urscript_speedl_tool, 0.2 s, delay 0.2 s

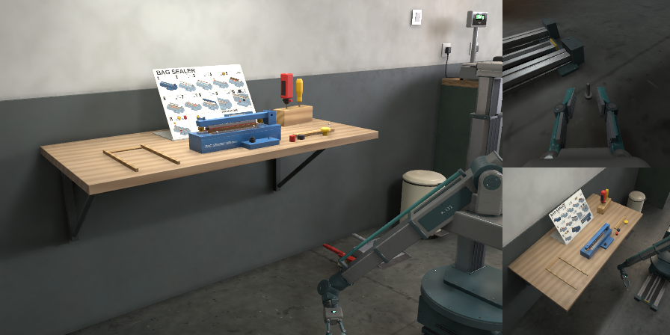R 320 1163 1615, 4 47 -88, -100 0 -4, 36. Base. Camera 1227, 0 27 96, 100 1 0

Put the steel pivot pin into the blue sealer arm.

speedl(in_tool([-0.005, -0.001, 0.003, 0.00, 0.00, 0.00]), a=5)
rq_move(159)
set_base([0.000, 0.000, 0.00])
